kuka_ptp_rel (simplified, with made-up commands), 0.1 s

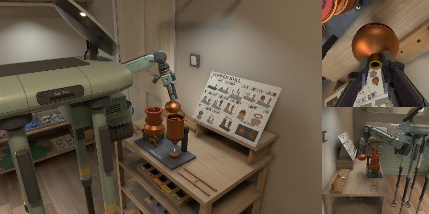R joints -83 104 65 107 -116 -91 13, 661 147 255, 22 -21 -95, 69 73 0, 20. Torso joints 620. Base. Camera -162 -821 715, 56 74 -38, 80 -60 0

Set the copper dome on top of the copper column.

PTP_REL {A1 -1.19, A2 1.36, A3 -1.69, A4 0.17, A5 -1.33, A6 -0.69, A7 -2.41}
GRIP(11.2)
